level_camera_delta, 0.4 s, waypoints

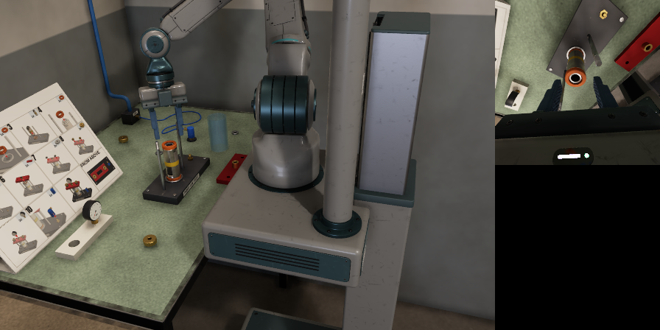R -226 514 1060, 4 98 -17, 95 1 32, 50. Base. Camera 671, -2 50 86, 100 5 0

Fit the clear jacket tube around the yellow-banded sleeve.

R537469569507500502524 B500500500
